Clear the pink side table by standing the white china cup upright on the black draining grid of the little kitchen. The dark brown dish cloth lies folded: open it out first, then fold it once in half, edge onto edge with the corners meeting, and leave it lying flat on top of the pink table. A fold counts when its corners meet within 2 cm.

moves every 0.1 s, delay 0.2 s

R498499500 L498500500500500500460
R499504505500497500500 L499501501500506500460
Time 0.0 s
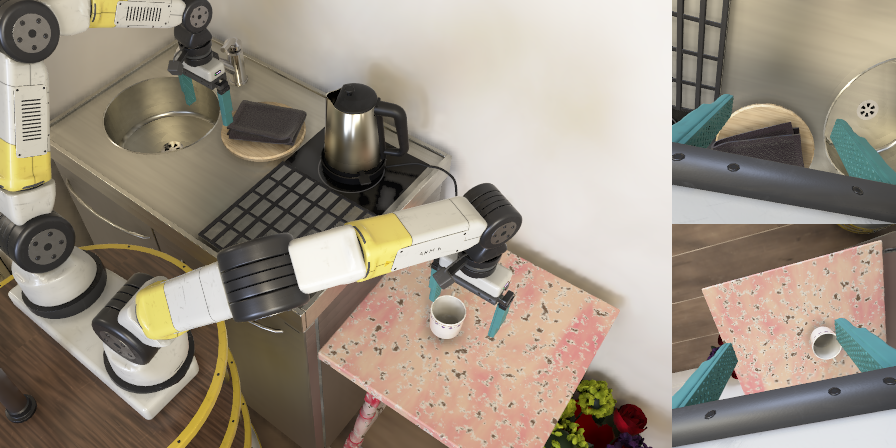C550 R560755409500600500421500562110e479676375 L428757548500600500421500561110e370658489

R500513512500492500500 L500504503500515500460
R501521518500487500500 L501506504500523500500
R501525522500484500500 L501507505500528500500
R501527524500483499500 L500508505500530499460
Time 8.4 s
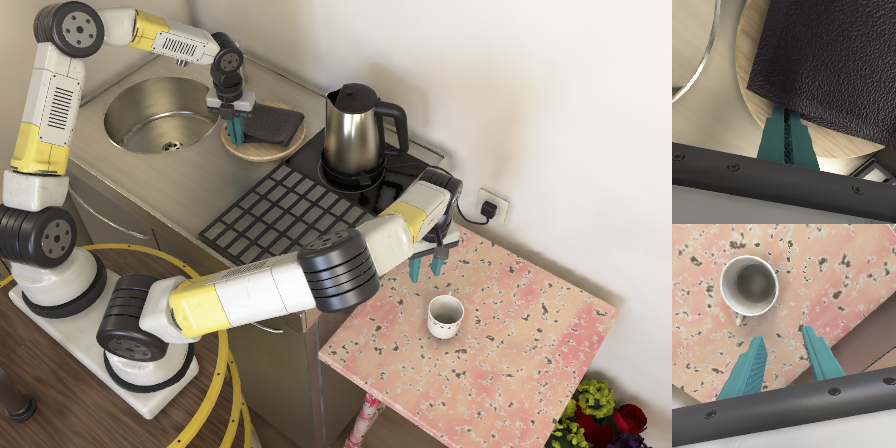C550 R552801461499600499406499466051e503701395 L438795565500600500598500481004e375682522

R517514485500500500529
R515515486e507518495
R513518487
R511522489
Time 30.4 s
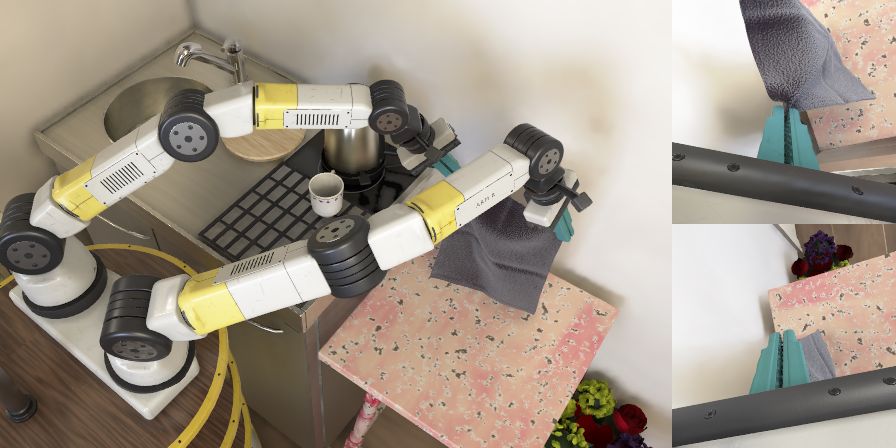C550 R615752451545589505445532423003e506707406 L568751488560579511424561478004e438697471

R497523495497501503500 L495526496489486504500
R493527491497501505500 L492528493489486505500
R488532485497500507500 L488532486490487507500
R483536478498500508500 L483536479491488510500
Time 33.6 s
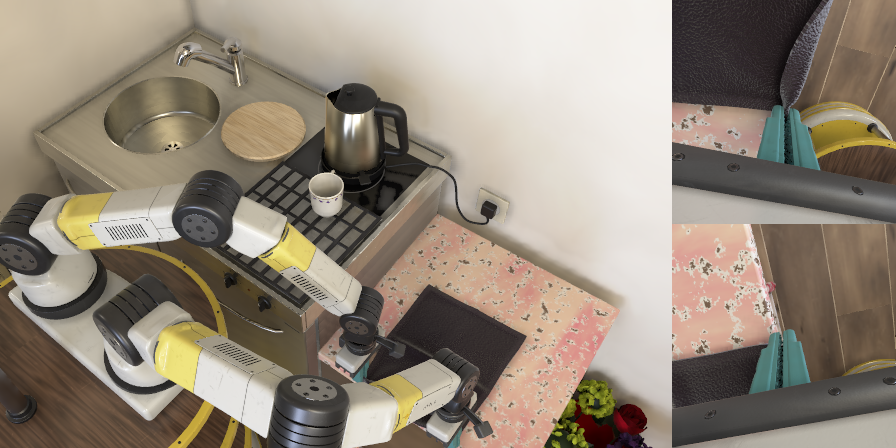C550 R561837381511599492439500421003e492721345 L514837419500600500438500421004e447714437

R515461519498500499500e506486516 L513461519
R518460523498501499500e508489518 L516460522
R522465528e512494523 L520464528500499499500
R525472533e517501528 L523473532
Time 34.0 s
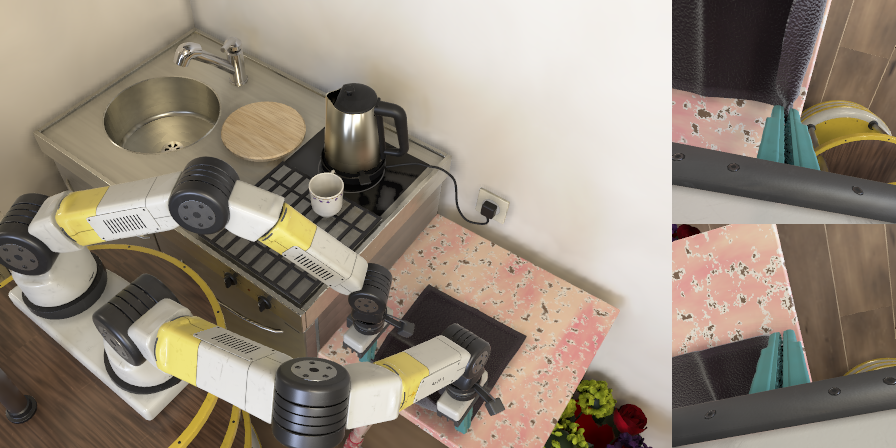C550 R567824387513599490439500421003e493715350 L519824426500600500438500421004e446709441

R528480537e520508533 L526481536
R529487539e522514537 L528487537501500499500
R529494540499500499500e523519539 L528494538501500497500
R529499540 L527500538502500496500
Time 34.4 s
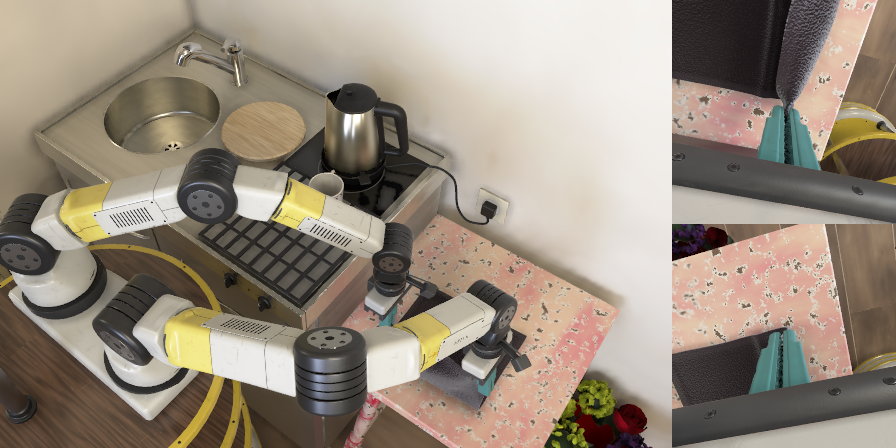C550 R580813403512599490438500421003e500715362 L531813441501600500439500421004e447712449

R529507539 L527509537503500493500
R528515537500500498500 L526516535504500491500
R527522536 L525522534505500489500
R525525534 L523524531505500488500
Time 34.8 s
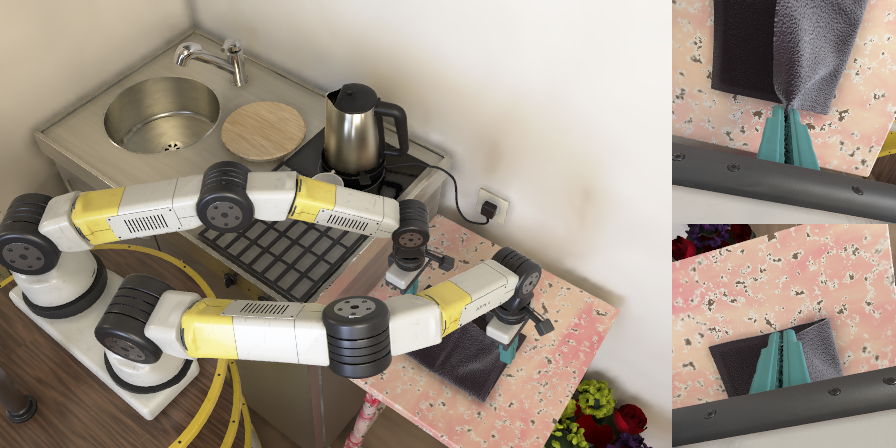C550 R593815420513599489438499421003e510724381 L544815458508600503439508421004e452726455

R520522528 L519521527504500490500
R515516520499500498500 L514516520503500492500
R507508510 L506508510502500495500
L500501503
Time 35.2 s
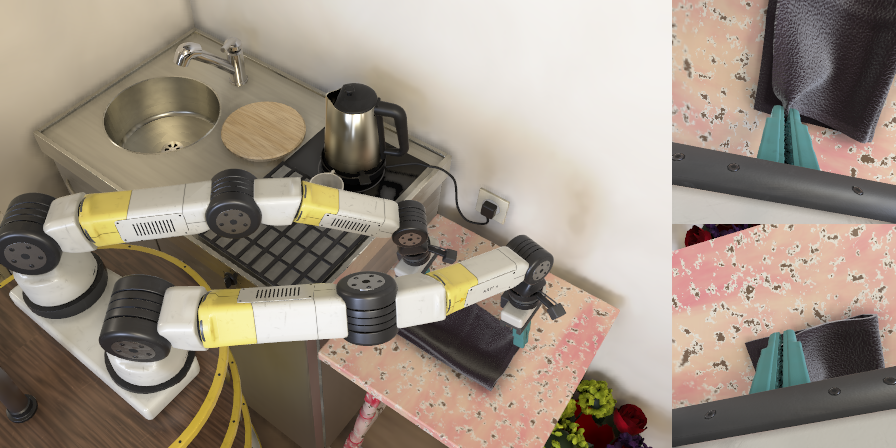C550 R604825434514598489438500421003e515740404 L554825471523597509441521422004e453736459

hold
R498499499
hold
hold
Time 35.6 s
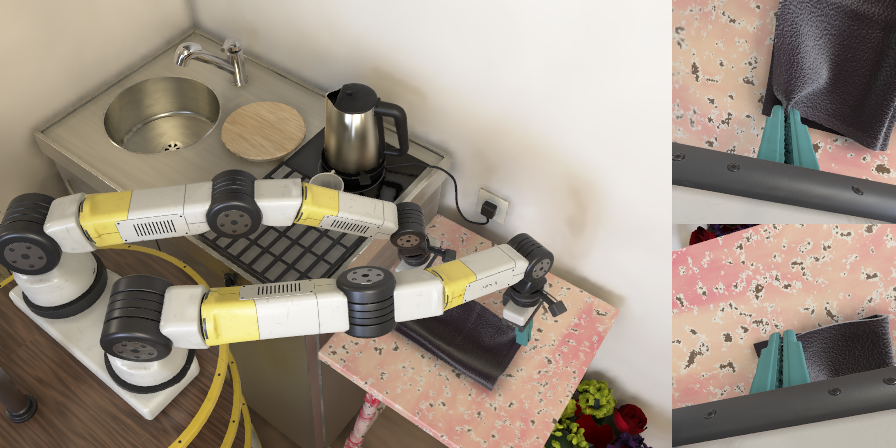C550 R606826436515598489438500421003e515744409 L556826472525596510441523422004e453737460

hold
L498499499501499499500
hold
R497498498 L498498500
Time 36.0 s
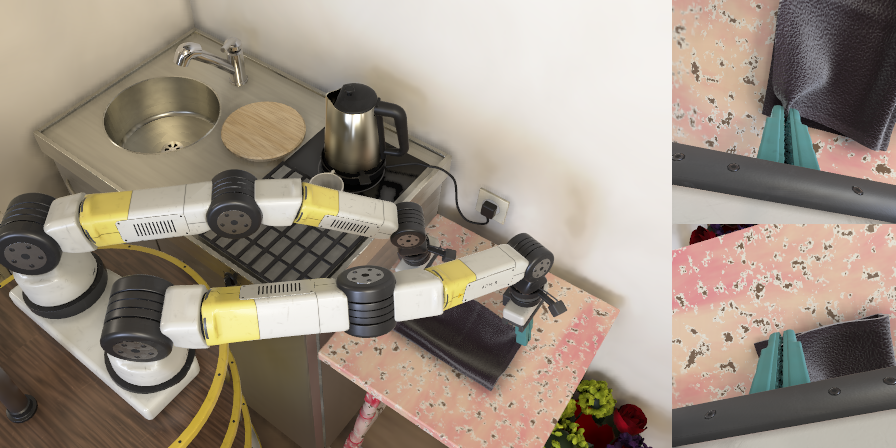C550 R606826436515598489438500421003e515744410 L556827472525596510442524422004e453737460

hold
hold
hold
hold
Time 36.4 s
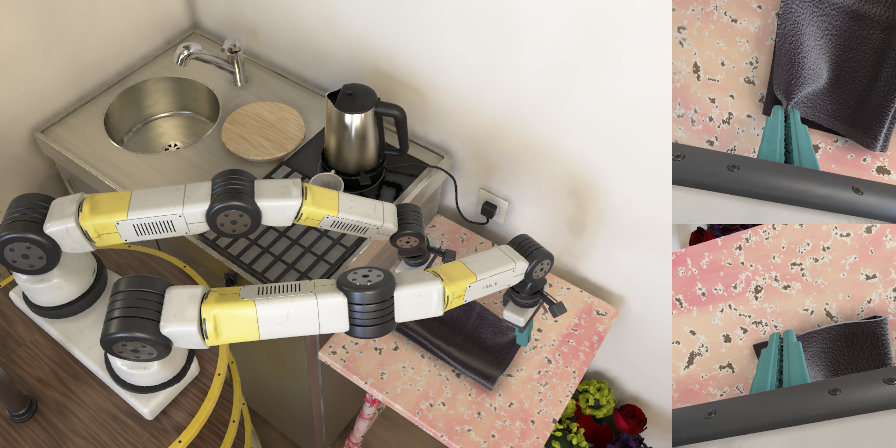C550 R606826435515598489438500421003e515744409 L556826472526596511442524422004e453736459

R500503504499498495500 L494505498500499499500
R503508507499496491500e501497485 L490511497499498499500
R504509507499496490500e500499487 L490513497499497498500
R503510508499497491500e500501494 L492514498500497499500
